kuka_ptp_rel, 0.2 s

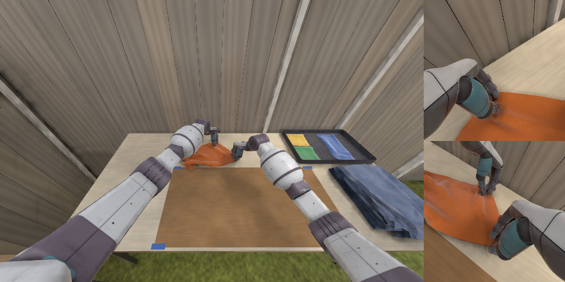R joints 39 26 -30 82 41 -64 13, 753 -159 827, -11 19 -98, 97 24 -7, 10, tips 21 43 153, 30 73 155, 6 73 155. L joints 62 4 -44 41 40 -50 15, 905 -27 826, -10 -19 -98, -98 21 6, 10, tips 21 -43 153, 30 -73 155, 5 -74 154. Torso joints 562. Base. Head 0 42. Camera 119 0 1550, 74 0 -67, 0 -100 0

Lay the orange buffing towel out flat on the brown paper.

R: PTP_REL {A1 -1.17, A2 0.44, A3 0.10, A4 1.95, A5 -0.50, A6 -0.32, A7 0.95}
R: GRIP(10.0)
L: PTP_REL {A1 0.20, A2 -0.79, A3 -0.16, A4 -0.51, A5 -0.56, A6 0.13, A7 0.57}
L: GRIP(11.1)
L: SET_middle({middle_x 1.4, middle_y 0.4, middle_z -0.1})
